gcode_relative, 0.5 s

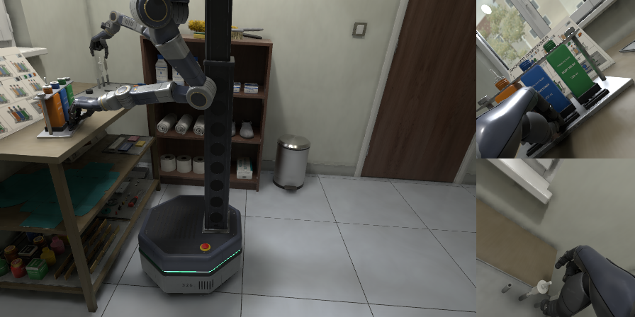R 579 -600 946, 9 -1 -100, 98 -18 9, 40, tips 15 10 124, 15 87 126, 6 43 74, -10 40 66, -21 39 59. L 438 51 790, 58 -2 -82, -82 2 -58, 0, tips 11 -48 121, 21 -48 125, 4 -53 127, -12 -47 121, -28 -49 110. Base. Camera -144 1173 1199, -5 -89 -45, -100 3 5

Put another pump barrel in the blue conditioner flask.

T1 G91 G1 X-0.3 Y-0.7 Z-17.4 A0.0 B0.0 C0.0 S13.4
T1 M100 (thumb) -0.1 9.8 0.0
T1 M100 (index) 0.1 -15.3 0.4
